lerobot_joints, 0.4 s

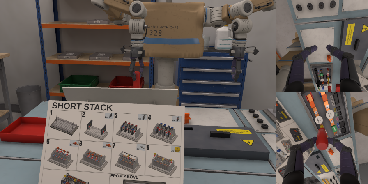R joints 111 11 -112 95 -70 18 18, 392 -129 219, 0 0 -100, -91 40 0, 24, tips 0 -20 145, 0 20 146. L joints 119 49 -119 117 -75 13 -25, 347 332 225, 0 0 -100, 100 0 0, 24, tips 0 20 146, 0 -20 146. Torso joints 628. Base. Camera 1551 25 537, -94 -12 -32, -13 99 1
{"right_j1.pos": 110.6, "right_j2.pos": 10.7, "right_j3.pos": -112.0, "right_j4.pos": 95.1, "right_j5.pos": -70.2, "right_j6.pos": 18.3, "right_j7.pos": 17.7, "right_grip.pos": 19, "right_thumb_x.pos": 0.0, "right_thumb_y.pos": -19.9, "right_thumb_z.pos": 145.1, "right_index_x.pos": 0.0, "right_index_y.pos": 20.2, "right_index_z.pos": 145.5, "left_j1.pos": 118.8, "left_j2.pos": 48.6, "left_j3.pos": -119.4, "left_j4.pos": 117.2, "left_j5.pos": -75.0, "left_j6.pos": 13.0, "left_j7.pos": -24.8, "left_grip.pos": 19, "left_thumb_x.pos": 0.0, "left_thumb_y.pos": 20.3, "left_thumb_z.pos": 145.7, "left_index_x.pos": 0.0, "left_index_y.pos": -20.4, "left_index_z.pos": 146.2, "t1.pos": 627.9, "forward.pos": 0.0, "left.pos": 0.0, "turn_left.pos": 0.0}

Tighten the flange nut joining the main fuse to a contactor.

{"right_j1.pos": 110.6, "right_j2.pos": 10.6, "right_j3.pos": -112.1, "right_j4.pos": 95.2, "right_j5.pos": -70.2, "right_j6.pos": 18.2, "right_j7.pos": 59.0, "right_grip.pos": 6, "right_thumb_x.pos": 0.0, "right_thumb_y.pos": -2.9, "right_thumb_z.pos": 138.1, "right_index_x.pos": 0.0, "right_index_y.pos": -4.7, "right_index_z.pos": 135.5, "left_j1.pos": 118.8, "left_j2.pos": 48.6, "left_j3.pos": -119.4, "left_j4.pos": 117.1, "left_j5.pos": -75.0, "left_j6.pos": 13.0, "left_j7.pos": -24.8, "left_grip.pos": 19, "left_thumb_x.pos": 0.0, "left_thumb_y.pos": 20.4, "left_thumb_z.pos": 145.6, "left_index_x.pos": 0.0, "left_index_y.pos": -20.5, "left_index_z.pos": 146.1, "t1.pos": 628.2, "forward.pos": 0.0, "left.pos": 0.1, "turn_left.pos": 0.0}
